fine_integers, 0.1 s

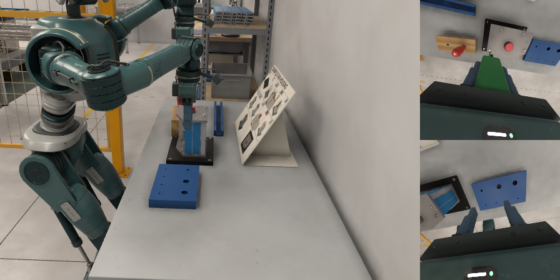R 410 -229 1003, 0 0 -100, 0 -100 0, 60. L 378 69 1114, 0 0 -100, -6 -100 0, 42. Base. Camera 474 -1288 1390, 0 92 -39, 100 1 4
40962,-22923,100265,31387,-5,-13,5980,37768,6886,111433,-31384,889,-74,4183,0,0,0

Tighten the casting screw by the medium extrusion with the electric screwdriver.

40946,-22933,100231,31389,-4,-14,5980,39399,6216,113757,-31396,682,-79,3172,6,-7,3
